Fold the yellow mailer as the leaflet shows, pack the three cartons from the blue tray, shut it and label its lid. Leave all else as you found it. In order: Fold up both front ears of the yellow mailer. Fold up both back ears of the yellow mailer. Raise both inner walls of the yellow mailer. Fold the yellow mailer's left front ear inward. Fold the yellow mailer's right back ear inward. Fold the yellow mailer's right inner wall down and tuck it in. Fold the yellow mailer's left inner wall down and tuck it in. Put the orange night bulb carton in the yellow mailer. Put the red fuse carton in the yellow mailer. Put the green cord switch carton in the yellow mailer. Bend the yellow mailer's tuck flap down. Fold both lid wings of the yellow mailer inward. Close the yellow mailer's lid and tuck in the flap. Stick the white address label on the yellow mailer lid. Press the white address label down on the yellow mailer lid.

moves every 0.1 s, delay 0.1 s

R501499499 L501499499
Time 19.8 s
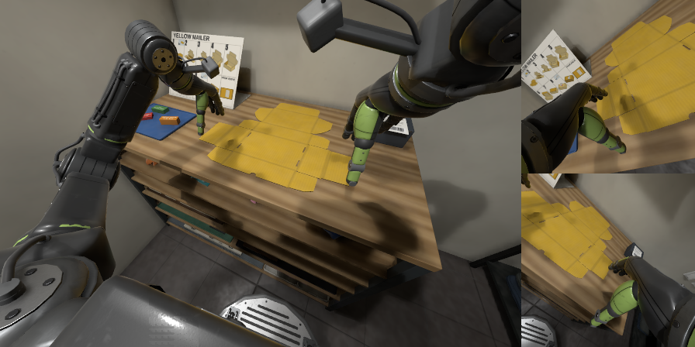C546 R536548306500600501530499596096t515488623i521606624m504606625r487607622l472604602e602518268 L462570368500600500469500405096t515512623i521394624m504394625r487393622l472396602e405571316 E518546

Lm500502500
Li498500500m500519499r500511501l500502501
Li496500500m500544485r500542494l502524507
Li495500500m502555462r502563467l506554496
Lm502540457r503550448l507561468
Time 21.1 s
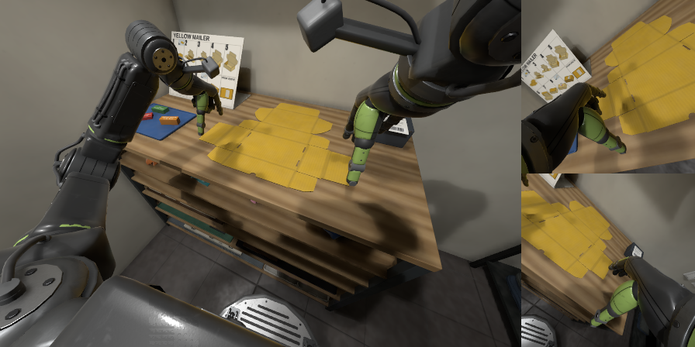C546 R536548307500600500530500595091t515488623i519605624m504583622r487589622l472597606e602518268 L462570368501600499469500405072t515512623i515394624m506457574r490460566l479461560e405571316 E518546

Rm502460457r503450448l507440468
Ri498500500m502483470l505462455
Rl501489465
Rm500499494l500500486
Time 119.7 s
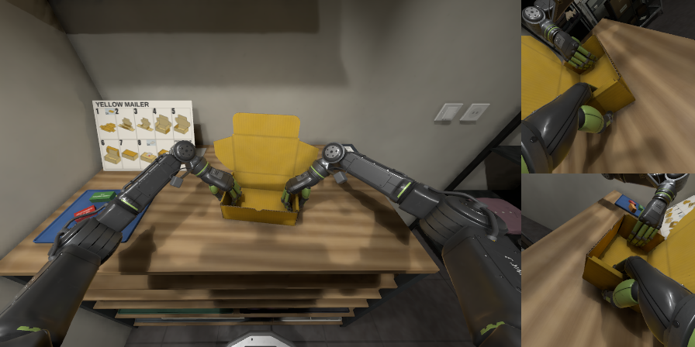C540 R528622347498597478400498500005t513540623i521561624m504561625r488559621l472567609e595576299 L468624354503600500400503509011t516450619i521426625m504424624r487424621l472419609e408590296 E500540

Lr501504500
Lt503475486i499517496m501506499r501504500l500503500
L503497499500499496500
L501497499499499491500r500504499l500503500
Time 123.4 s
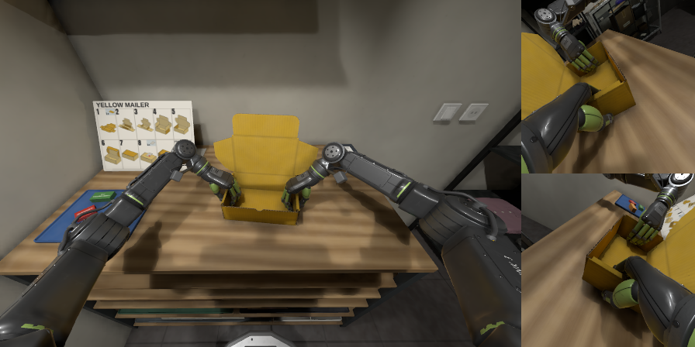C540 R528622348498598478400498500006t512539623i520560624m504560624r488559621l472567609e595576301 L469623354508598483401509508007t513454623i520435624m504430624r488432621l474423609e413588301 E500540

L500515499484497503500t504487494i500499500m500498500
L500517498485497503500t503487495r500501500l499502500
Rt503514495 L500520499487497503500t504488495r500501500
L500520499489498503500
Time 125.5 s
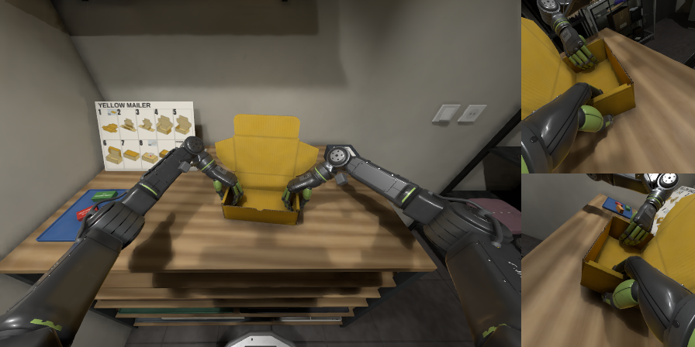C539 R528622349489596474401492514008t511535624i521557623m504560624r488558621l471567609e597579300 L470623356502596473400504507011t513456623i521433624m504428624r488431621l473428609e419586306 E500540

R503514497494503500500t506515495m500501500 L502513498492498502500t503489496r500499500
R502507496497503498500t505508497i500504501m500504501r500504501l501502500 L504506497496498501500t503497499i500498501m500499501r500498500l500499500
R501499496499503499500t504494500i500511502m500509502r500506501l501506501 L506500496498499500500t502513501i500495501m500498501r500496501l500498500
R500493496501502499500t503484501i500515502m500512502r500511501l501509500e507492497 L507494495500499500500t502523501i500494501r500495501l500497500
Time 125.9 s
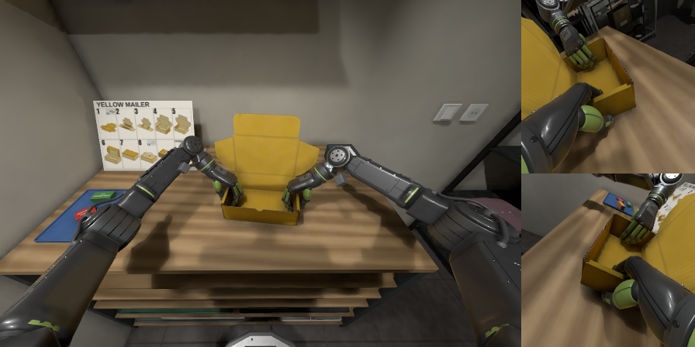C540 R528622347493597476401496514010t512537624i521560624m504563624r488560621l472568609e599578297 L470623354502597476400503507013t514457623i521431625m504427625r488430621l472427609e417586303 E500540

R500493496501501500500t502482501m500510501r500511500 L505493495t501523501l500497500
R500495496t500488500r500510500 Lt500514500
L500497497t500505500
Rt500499500
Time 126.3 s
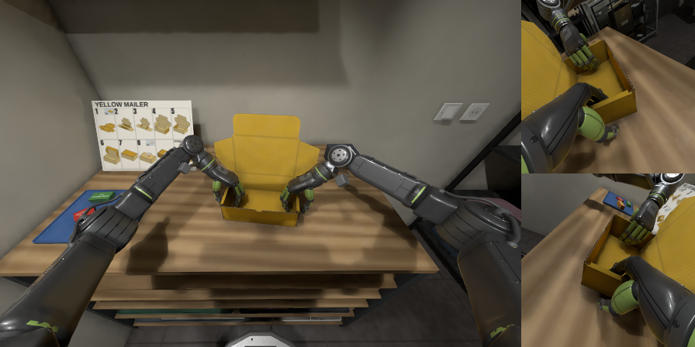C540 R528620345493597477401496514039t515520624i521573626m504574626r488573622l472576609e600575296 L471622352502597476400503506039t515481624i521426625m504426625r488426622l472424609e415587302 E500540

hold
hold
R500487499 L500488499
R499475499 L500475499
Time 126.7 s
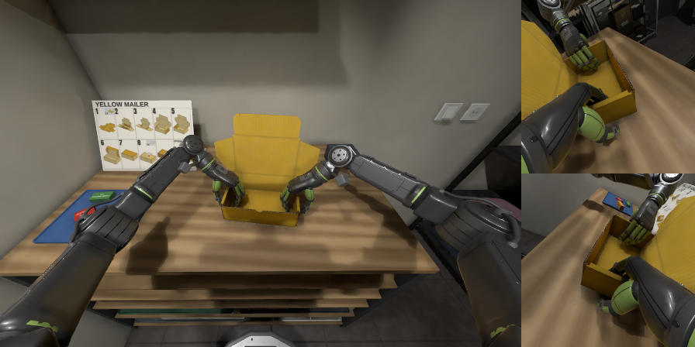C540 R528620345493597477401496515040t515519624i521573626m504574626r488575622l472576609e600575295 L471621352502597475400503506040t515481624i521426625m504426625r488426622l472424609e416587301 E500540

R499465499 L500465499
R500462499 L500462498e499481506
R500464500 L500464498
R502467499501502500500 L498468499500499500500
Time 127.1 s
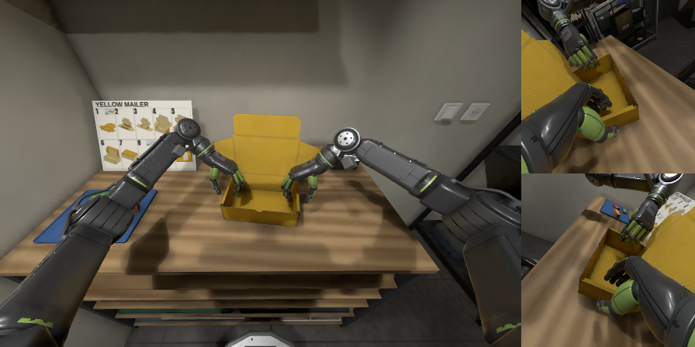C540 R528605345493597477401496515040t515519624i521573626m504574626r488575622l472576609e601570296 L471606352502597475400503506040t515481624i521426625m504426625r488426622l472424609e415581303 E500540

R511464493505510502500 L490469498501489501500
R523462485511518504500e541486464 L479470496502478503500
R535469475514521505500e551487446 L467479493502474503500
R544480469513522505500 L460488491502474503500
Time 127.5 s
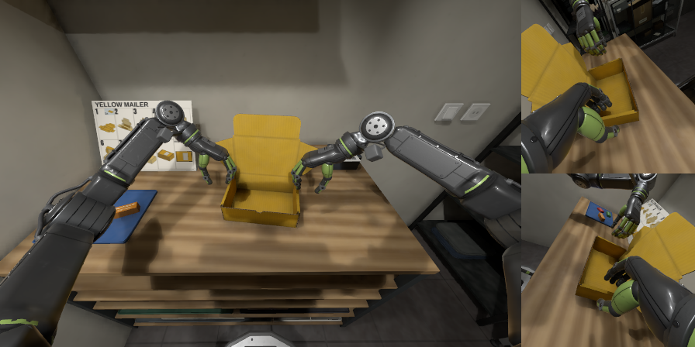C540 R535590341486599491406489532040t515519624i521573626m504574626r488575622l472576609e610564288 L465594351504597478401501484040t515481624i521426625m504426625r488426622l472424609e408576301 E500540

R547487469513522505500 L456495492502474503500
R544490471512520505500 L456497493502474503500
R526495482507512503500 L456498493501474503500
R508498494 L455498493501474504500
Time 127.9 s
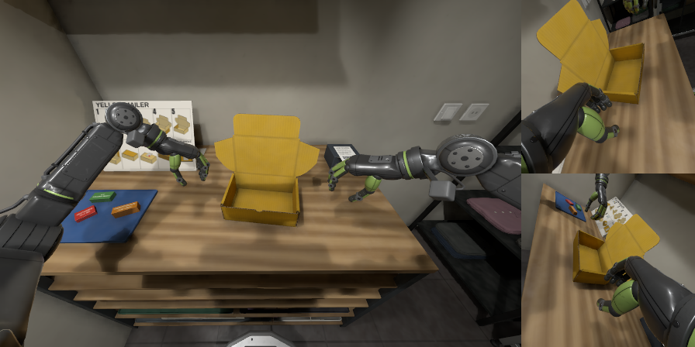C540 R554584331479597515421474556040t515519624i521573626m504574626r488575622l472576609e630560257 L446591349507598483416497446040t515481624i521426625m504426625r488426622l472424609e390577289 E500540

L455500494501474504500
R499500501 L455500494502474503500e472490463
L456499493502474503500
L457500491502474504500
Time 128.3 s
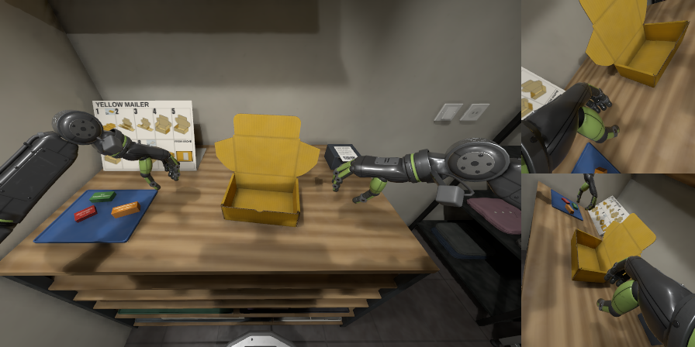C540 R555584330479597515422474557040t515519624i521573626m504574626r488575622l472576609e631560253 L424591346508599489448495415040t515481624i521426625m504426625r488426622l472424609e375573269 E500540

L457501492502474504500
L457502494502474504500
L457504495502474503500
L458506495502474503500
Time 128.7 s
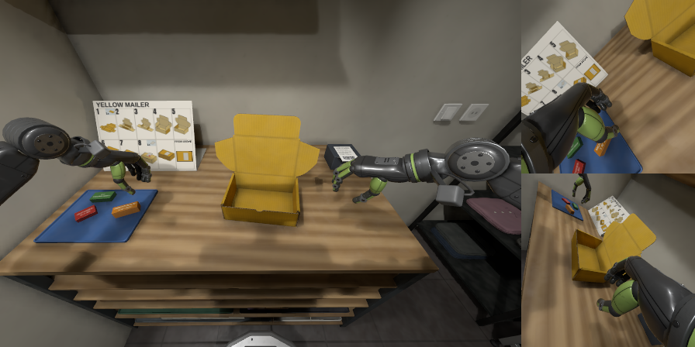C540 R555584330479597515422474557040t515519624i521573626m504574626r488575622l472576609e631560253 L404593344506600495487496401040t515481624i521426625m504426625r488426622l472424609e369568256 E500540

L459511497502473504500
L463517501502474504500
L469526505501474504500
L477530508501475503500
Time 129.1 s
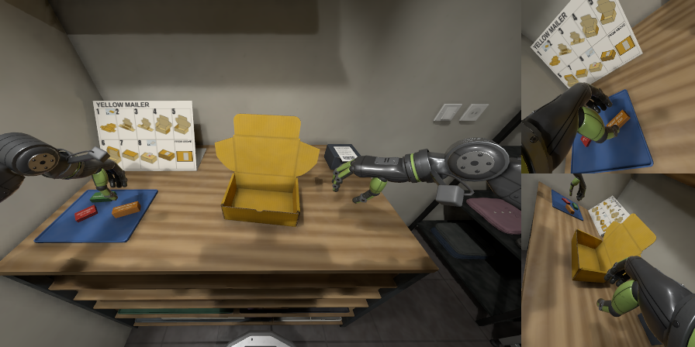C540 R555584330479597515422474557040t515519624i521573626m504574626r488575622l472576609e631560254 L389599344502600499522498403040t515481624i521426625m504426625r488426622l472424609e367566250 E500540

L488519506501485502500
L497506502
hold
hold
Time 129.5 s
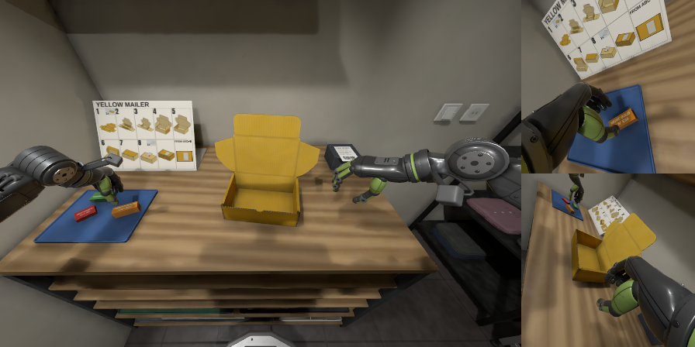C540 R555584330479597515422474557040t515519624i521573626m504574626r488575622l472576609e631560253 L384606346500600500540500408040t515481624i521426625m504426625r488426622l472424609e368568251 E500540

hold
hold
hold
R501500500
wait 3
L500511499t500510500i500489500m500489500r500489500l501491501
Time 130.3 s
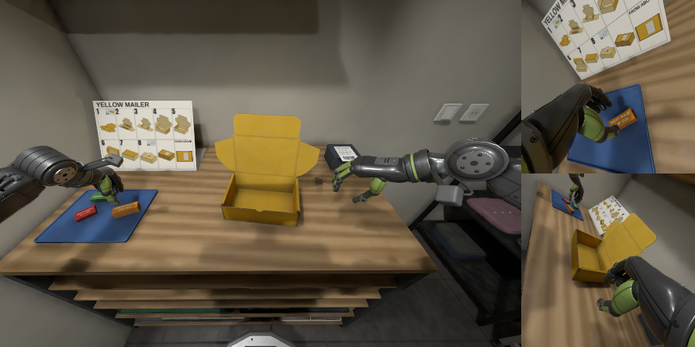C540 R555585331479597515422474557040t515519624i521573626m504574626r488575622l472576609e631560254 L384606346500600500540500408040t515481624i521426625m504426625r488426622l472424609e367568251 E500540

L499523500
L499527500500499500500
L499526500l500497499
L499522499
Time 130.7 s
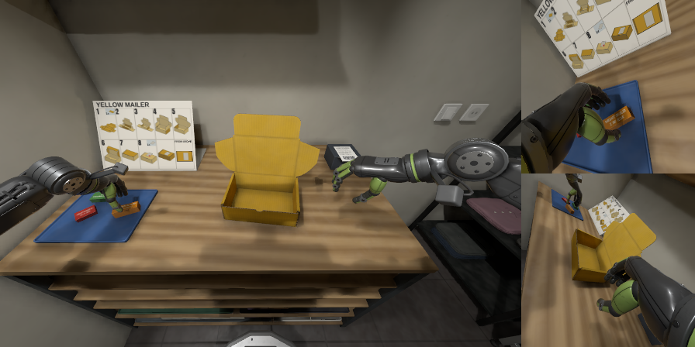C540 R555585331479597515422474557040t515519624i521573626m504574626r488575622l472576609e631560254 L384614346500600500540499408059t515490625i521416625m504416625r488415622l473415610e368570251 E500540

R501499499 L500517499
L500509499
hold
hold
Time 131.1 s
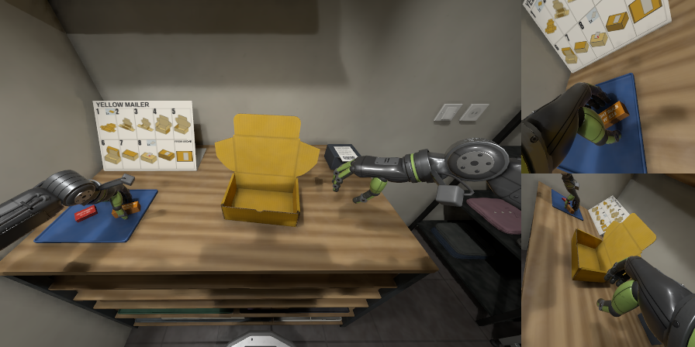C540 R555585331479597515422474557040t515519624i521573626m504574626r488575622l472576609e631560253 L384622346500600500541499409061t515491624i521416625m504415625r488415622l473413609e368571250 E500540

hold
L501499500
Lt500494500i500505500m500505500r500505500l500506500
hold
Li500505500m500505500r500505500l500506500
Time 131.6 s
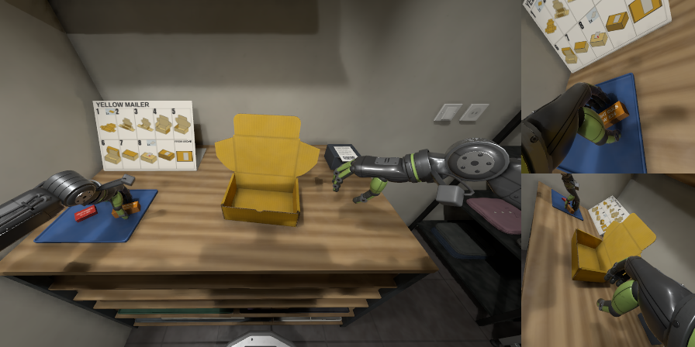C540 R555585331479597515422474557040t515519624i521573626m504574626r488575622l472576609e631560253 L384622346500600500541500409053t515487625i521419625m504419625r488419622l473418609e368572251 E500540

Lt500496500i500505500m500505500r500505500l500506500
Lt500496500i500505500m500505500r500505500l500506500
Lt500496500i500505500m500505500r500505500l500506500
Lt500496500i500505500m500504500r500506500l500506500
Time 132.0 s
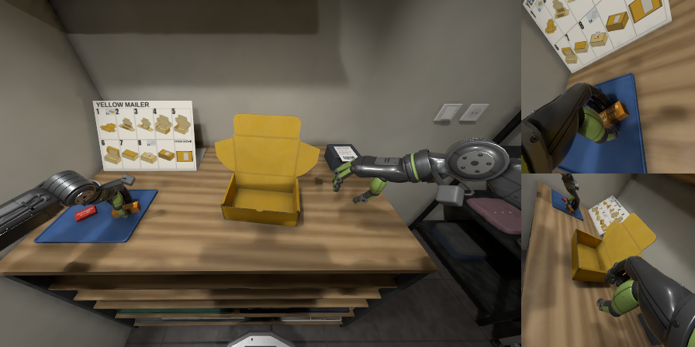C540 R555585331479597515422474557040t515519624i521573626m504574626r488575622l472576609e631560253 L384622346500600500541500409042t515482625i521425625m504425625r488424622l473425609e368572251 E500540

Lt500496500i500504500m500504500r500506500l500505500
Lt500496500i500504500m500504500r500506500l500505500
Lt500495500i500504500m500504500r500506500l500505500
Lt500495500i500504500m500504500r500506500l500505500
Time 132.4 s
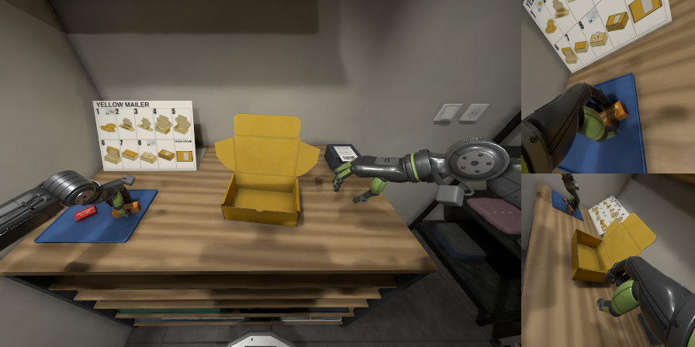C540 R555585331479597515422474557040t515519624i521573626m504574626r488575622l472576609e631560253 L384622346500600500541500409032t515477625i521431625m504430625r488432622l473432609e368572251 E500540

Lt500495500i500504500m500504500r500506500l500504500
Lt500495500i500504500m500504500r500506500l500505500
Lt499500500i500505500m500504500r500501499l500504500
L500499499i500499500m500504500l500504500
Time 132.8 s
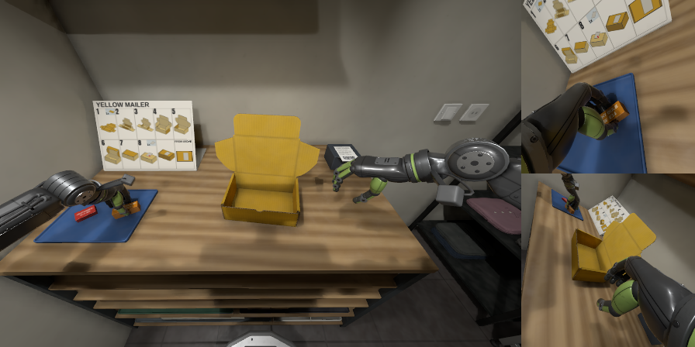C540 R555585331479597515422474557040t515519624i521573626m504574626r488575622l472576609e631560253 L384622346500600500541500409026t516475625i521434625m504434625r488437622l472437609e368572251 E500540

Lm500504500l500504500
L500497499t500495499i500502500m500499500l500500501
L500488499t501486497i500508499m500501499l500499500
L500477499t502477494i500512497m500505498r500501500
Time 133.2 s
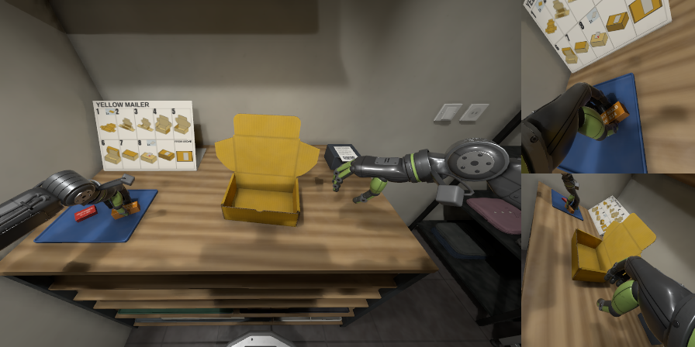C540 R555585331479597515422474557040t515519624i521573626m504574626r488575622l472576609e631560253 L384620346500600500540500409025t515474625i521434626m504435625r488436621l472440609e368571250 E500540

L501464499t502473491i500515495m500508497r500503499
L501458499l500499500
L501471499t502474491i499516495m500509497l500501500
L501490499l500501500
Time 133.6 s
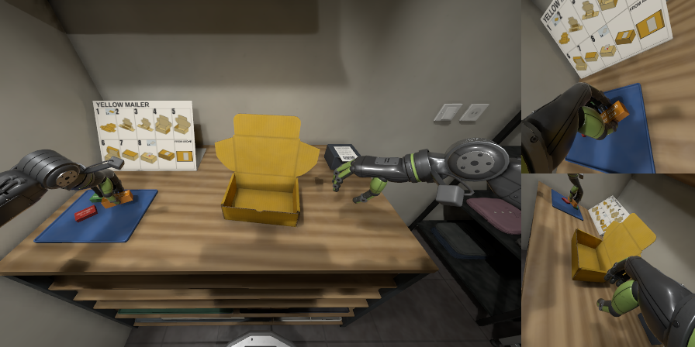C540 R555585331479597515422474557040t515519624i521573626m504574626r488575622l472576609e631560253 L384606346500600500541500409022t516472624i521435626m504436625r488437621l472439609e367569251 E500540

hold
hold
L513483499500512500500
L529468499500525500500
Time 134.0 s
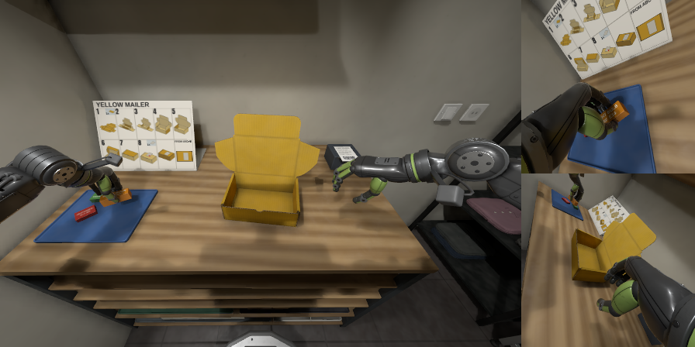C540 R555585331479597515422474557040t515519624i521573626m504574626r488575622l472576609e631560253 L385605346500600499538499408022t516472624i520435626m504436625r488437621l472440609e368569251 E500540

L542470499500529500500e502496510
L551482500500529500500
L555489502500529500500
L558493502500530500500
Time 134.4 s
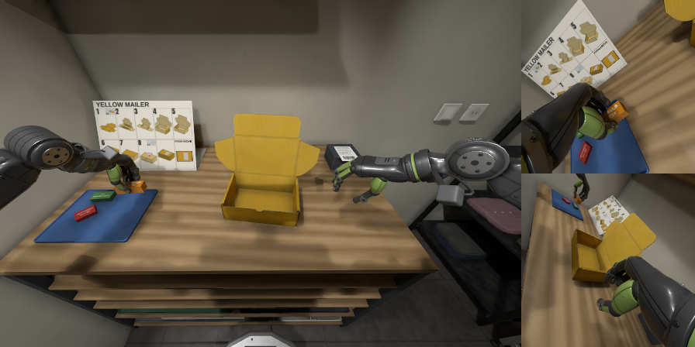C540 R555584331479597515422474557040t515519624i521573626m504574626r488575622l472576609e631560254 L407594346500600500490500401022t516472624i520435626m504436625r488437621l472440609e369569259 E500540

L559495502500530500500
L558495502500529499500
L559496502500529499500
L559497502500528500500t500474491
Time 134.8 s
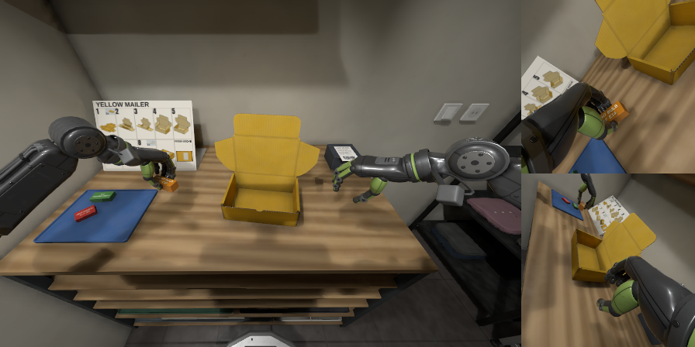C540 R555584331479597515422474557040t515519624i521573626m504574626r488575622l472576609e631560253 L433592347500600500447500416022t516472624i520435626m504436625r488437621l472440609e377574273 E500540

L559498503500528500500
L558499502500529499500
L558499502500529499500
L556500502500529500500
